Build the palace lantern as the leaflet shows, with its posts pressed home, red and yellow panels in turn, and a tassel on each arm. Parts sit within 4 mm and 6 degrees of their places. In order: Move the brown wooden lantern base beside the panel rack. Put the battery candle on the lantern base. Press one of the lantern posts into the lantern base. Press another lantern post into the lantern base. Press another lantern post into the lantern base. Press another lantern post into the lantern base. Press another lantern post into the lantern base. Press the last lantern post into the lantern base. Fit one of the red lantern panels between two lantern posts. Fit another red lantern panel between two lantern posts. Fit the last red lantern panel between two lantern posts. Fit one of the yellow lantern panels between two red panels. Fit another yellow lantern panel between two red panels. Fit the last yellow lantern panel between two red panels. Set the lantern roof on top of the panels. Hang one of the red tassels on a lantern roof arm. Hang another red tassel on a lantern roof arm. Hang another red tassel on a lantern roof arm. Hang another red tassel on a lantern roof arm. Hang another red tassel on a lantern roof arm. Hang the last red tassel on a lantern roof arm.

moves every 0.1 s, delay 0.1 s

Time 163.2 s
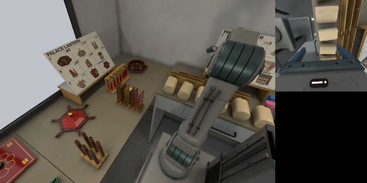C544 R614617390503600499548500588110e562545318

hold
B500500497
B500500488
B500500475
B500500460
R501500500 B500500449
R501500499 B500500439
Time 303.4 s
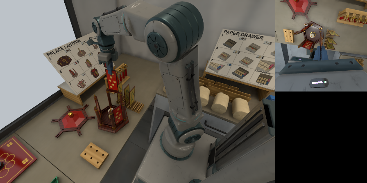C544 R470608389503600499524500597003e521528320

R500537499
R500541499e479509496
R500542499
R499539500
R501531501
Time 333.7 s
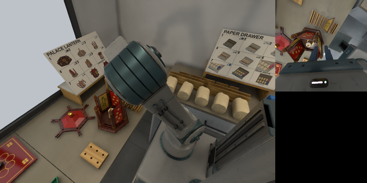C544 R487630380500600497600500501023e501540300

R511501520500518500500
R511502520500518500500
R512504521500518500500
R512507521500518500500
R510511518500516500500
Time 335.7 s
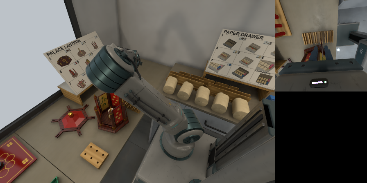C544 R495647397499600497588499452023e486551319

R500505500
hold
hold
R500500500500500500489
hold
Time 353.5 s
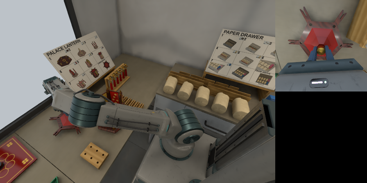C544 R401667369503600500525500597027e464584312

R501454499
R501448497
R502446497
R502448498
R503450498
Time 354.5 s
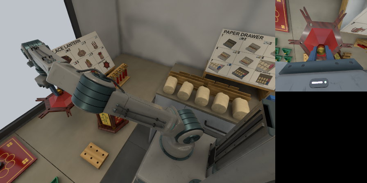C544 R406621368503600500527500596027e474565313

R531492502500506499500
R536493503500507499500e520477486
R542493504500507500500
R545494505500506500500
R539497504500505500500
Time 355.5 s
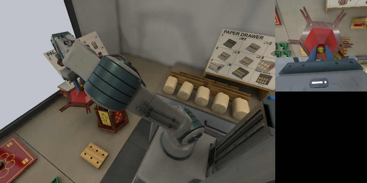C544 R435616369503600499543500590027e490549302

hold
R512499501500502501500
R526499502500503501500
R540499502500505501500
R544500502500507500500
R541502502500508500500
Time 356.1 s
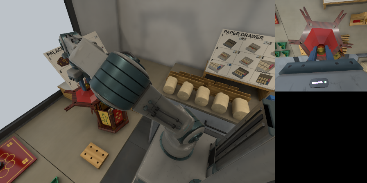C544 R444616369502600499546500589027e496544300

R536503502501508500500
R530504501501506500500
R524505500500505500500
R518506501500503499500
R514507501
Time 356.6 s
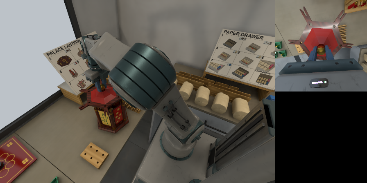C544 R461618369501600499557500582027e506539296

R509507500
R505505500
hold
hold
hold
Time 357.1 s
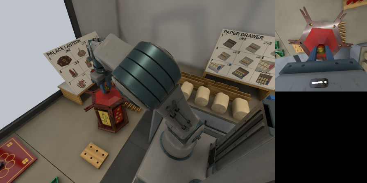C544 R466621370502600499558499582027e507538295

R500502500
R500504501
R500505501
R500504500
R500505499
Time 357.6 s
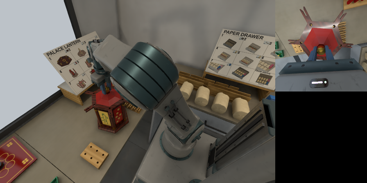C544 R465623370502600499558499582027e506539296

R500504500
R501502500
R501500500
hold
hold
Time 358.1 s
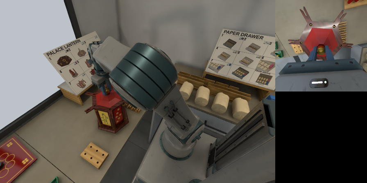C544 R466624370502600500557499582027e505539296

R500502501
R500504501
R500506500
R500506500
R500505500
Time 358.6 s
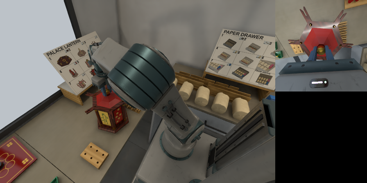C544 R466627370502600499558499582027e505539296

R500505500
hold
hold
R500503500500500500514
R500501500500500500511
R500498501
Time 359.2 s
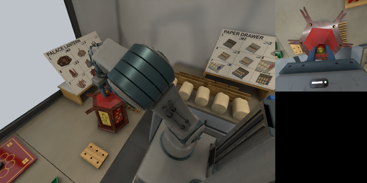C544 R466627370502600499558499582041e504540296

R500495500
R500489500
R500482500
R500478501
R501477502500500500490
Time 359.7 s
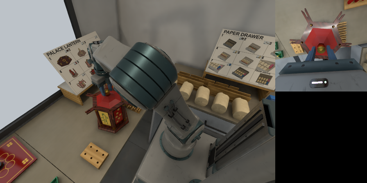C544 R465623370502600500558499582038e506539296

R500477501
R500479500
R499487500
R499495500
hold
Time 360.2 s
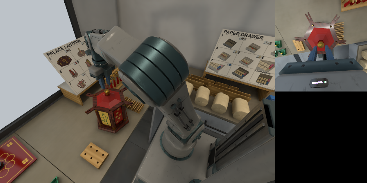C544 R465613370502600500558499582028e510537296

hold
hold
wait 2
R500497501500500501500
R499491501501499502500
R498484502501498504500
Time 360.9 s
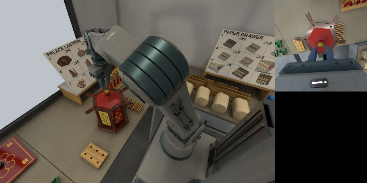C544 R465612371501600500558500582028e510536296

R498478503502498505500
R498472504502498507500
R498467505503497508500e525489505
R500463508503497509500e530487509
R502461511502497510500e533486514
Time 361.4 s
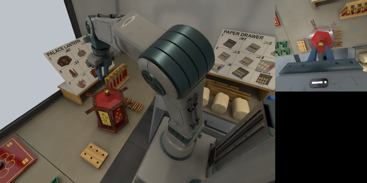C544 R464599372490599504554502584028e518532297

R503461514502497511500e534486518
R505462518501497511500e535486523
R507464523500498511500e534488529
R508469529499499510500e533490535
R508476533499499509500e530493540
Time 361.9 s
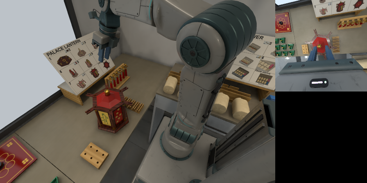C544 R466580381471596505549510587028e536526306

R507485538498499508500
R506495542496500506500
R504505546496501504500e512502552
R500516546495501502500
R495527545496501500500e495510552
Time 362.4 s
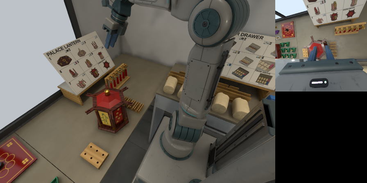C544 R469576402461592500547520586028e548524329

R493537547496501498500e487514551
R490543541496501495500e480516546
R488549536497501493500e475519544
R487553532498500492500e471520538
R486555528499500490500e467522532
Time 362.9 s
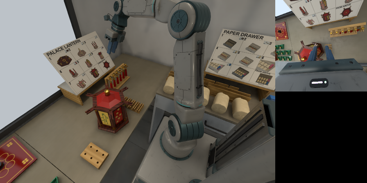C544 R465597423468594494550523584028e541531355

R486554523500499489500e464523527
R486553518502498489500
R487549514502498489500e465522515
R489544511503498490500
R490539508503498490500e468519506
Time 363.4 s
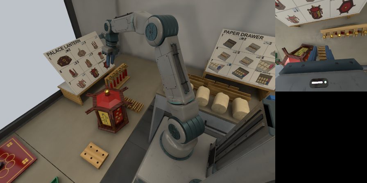C544 R459623433487599493551513585028e524543369

R492534506503498491500
R493528504503498492500e475515501
R494522503503498494500
R496515502502498496500
R498509502502499497500
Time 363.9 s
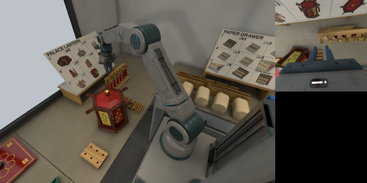C544 R455638436501600498549502587028e510552372

R499505501
hold
hold
hold
hold
R500504500
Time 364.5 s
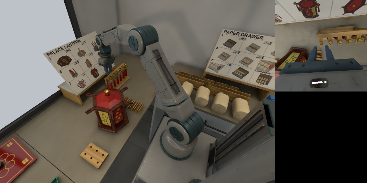C544 R455640436503600499548500588028e508553372

R501510500500500500503
R501517500
R500520500500500500494
R500521500
R500520501
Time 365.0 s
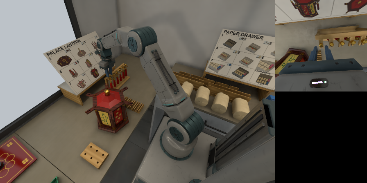C544 R455647436503600499548500588025e507555373

R501516501
R500512501
hold
R500502500500500500503
hold
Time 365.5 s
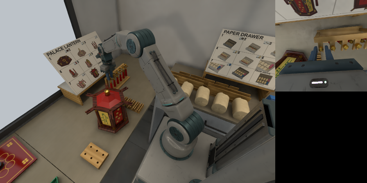C544 R455653436503600499548500588026e506557375

R500500500500500500496
hold
hold
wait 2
R500499499500500500493
R500499499500500500476
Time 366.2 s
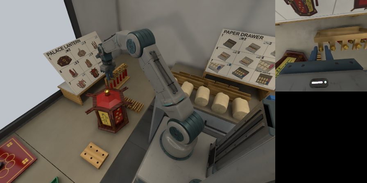C544 R455653436503600499548500588024e506557375

hold
hold
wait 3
R500497499
R501495499
R505496497
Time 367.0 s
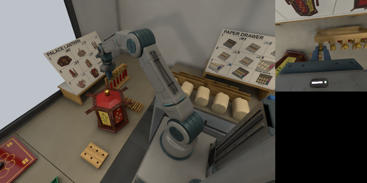C544 R455652436503600499548500588014e506557375

R509498495
R514499492
R516499491
R516499491500502500500
R512498492500505500500
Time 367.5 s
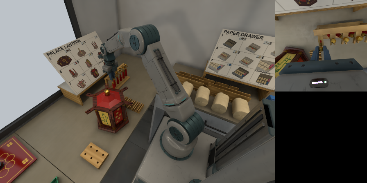C544 R461652433503600499548500588014e509553372

R506493492499510500500
R500487491499515500500
R495481488500518500500
R493478485500518499500
R492477483500518500500
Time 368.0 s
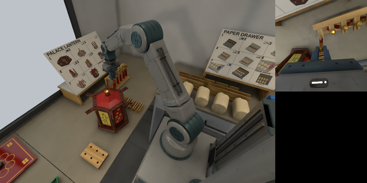C544 R462646427502600498567500574014e511548367

R491479482500518500500
R492483481500518500500
R493487481500517500500
R495490478499517500500
R496492474499517500500
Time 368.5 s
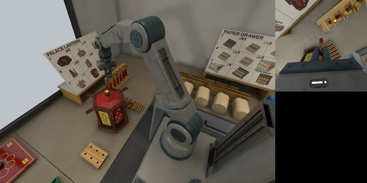C544 R458637417501600498586500550014e511543359

R496494470500518499500
R495496471500516499500
R497498481500510500500
R499499493
R500500500500501500500
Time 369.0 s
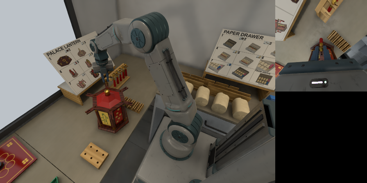C544 R456635405501600497596500528014e511538350

hold
hold
R501499497
R501499494
R502499491
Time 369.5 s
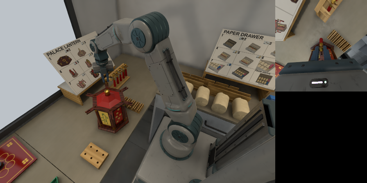C544 R456635404501600497596500527014e512538350

R502500490
R503500489
R503500489
R503500491
R502500493
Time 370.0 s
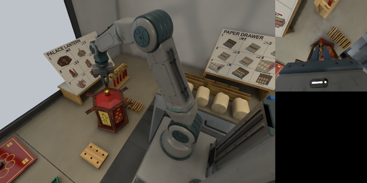C544 R457635399501600497596500527014e513536347

R501501495
R501501497
R501501499
R500502500
hold
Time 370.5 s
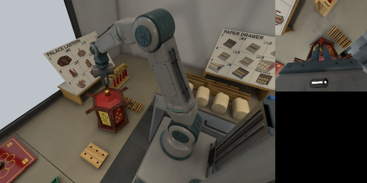C544 R457635397501600497596500527014e514535345

hold
hold
R500500500500500500514
R500500500500500500511
hold
hold
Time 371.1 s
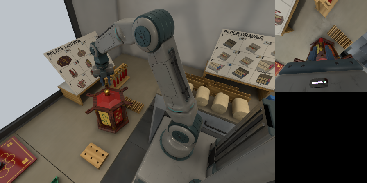C544 R457635397501600497596500527027e514536346

hold
R500496500
R500491500
R500484500
R500482501
R500487501
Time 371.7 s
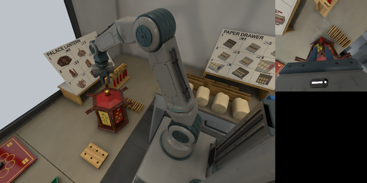C544 R457632397501600497596500527025e515535345

hold
R500499500
hold
hold
R498500506500497500500
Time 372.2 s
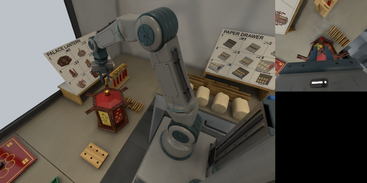C544 R457629398501600497596500527025e516534344

R495501512500493500500
R493502521500488500500
R493503526500485500500
R496504530500484500500
R499504533500484501500
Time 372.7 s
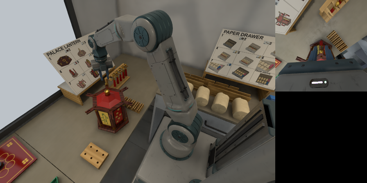C544 R455629405502600497591500541025e513537349

R501504536500484501500
R504505539500484500500
R505507542500484500500
R507508543500484500500
R508510541501484500500
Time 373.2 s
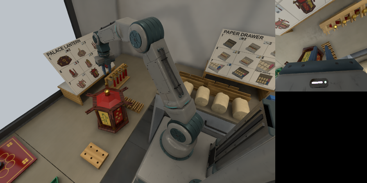C544 R456632424502600497576500565025e510545362

R508512537501484500500
R507515532500484501500
R505518527500485501500
R503520519501488500500
R501519510501491500500
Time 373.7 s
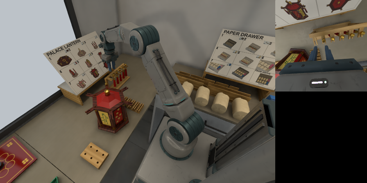C544 R460639443502600498555501584025e510555375

R500512503
hold
R500500500
hold
hold
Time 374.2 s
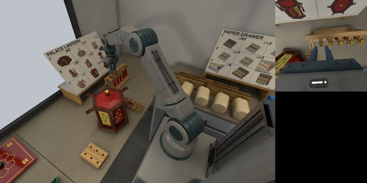C544 R461644445502600499548500588025e509558378

R500503500
R499507500
R499511500
R499513500
R500514499
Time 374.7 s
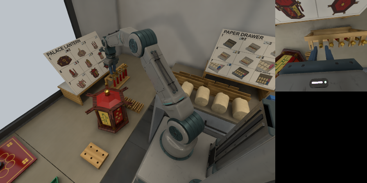C544 R460647446503600499548500588025e509558378

R500514499
R500512500
R500509501
R500505500
hold
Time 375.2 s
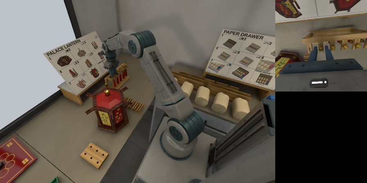C544 R460653446502600499548500588025e508560379

hold
R500499500500500500492
hold
R500500500500500500483
R500500500
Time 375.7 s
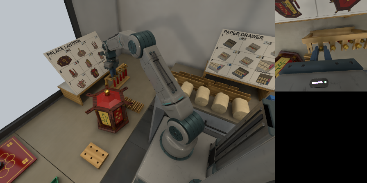C544 R460653445502600499548500588014e508560379

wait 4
R500498500
R501496500
R505496498
R509498495
R511500494
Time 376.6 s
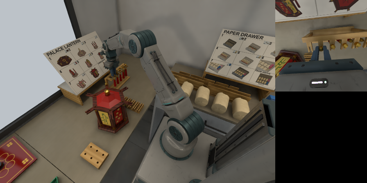C544 R461652445502600499548500588014e508560379

R513500493
R514499493
R513496491
R507490489500499500500
R500484484500498500500
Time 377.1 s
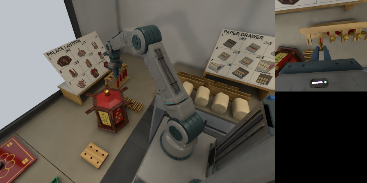C544 R468651441502600499548500588014e512554376

R491475475500497500500
R484470467499497499500
R478471464499496499500
R474477464500495500500
R471485466500494500500
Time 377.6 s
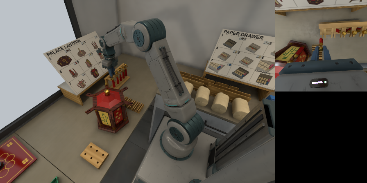C544 R461638427503600499543500590014e513546366

R469491466500494500500
R468496466500495500500
R468498465500495500500
R469498464500495500500
R471499463500495500500
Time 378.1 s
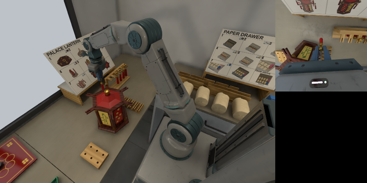C544 R445635410503600499534500594014e508544358

R472499461499496500500
R473499458499496501500
R474500458500496501500
R478501460500496500500
R487500468500497500500
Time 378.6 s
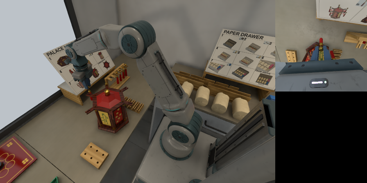C544 R430635390502600499527500596014e503544351

R495500478500498500500
R502500486
R505500492
R505500496
hold
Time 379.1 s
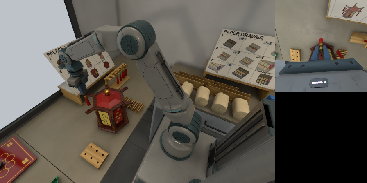C544 R429635381503600499525500597014e502543347

hold
hold
R503500499
R505500498
R508500498
R509499498
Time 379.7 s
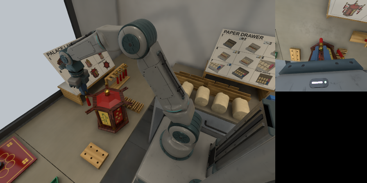C544 R430635380503600499525500597014e504542346

R510500498
R510500497
R509500497
R507500498
R505501499
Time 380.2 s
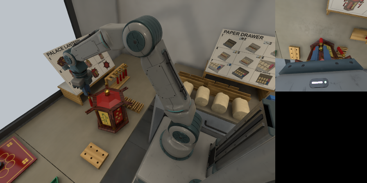C544 R435635379503600499525500597014e507539345

hold
R501501500
R500502499
hold
hold
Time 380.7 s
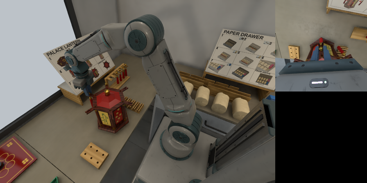C544 R436635378503600499525500597014e508538345

hold
R502502500
R503502499
hold
hold
hold
